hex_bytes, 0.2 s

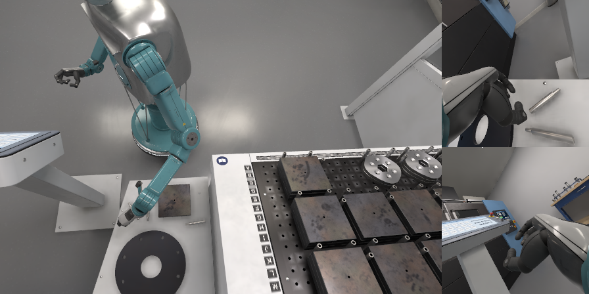R -669 1104 739, 4 -6 -100, -91 -42 -1, 14, tips 18 26 106, 18 67 108, 6 43 74. L -273 1150 106, 0 100 0, 80 0 61, 14, tips 17 -26 106, 17 -67 107, 6 -44 74. Base. Camera 1217, 9 92 37, 99 -10 0

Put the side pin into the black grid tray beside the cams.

800800800800800800DA5800800800800800800800800800825816839800800800DA9800800800800800800800800800800800800
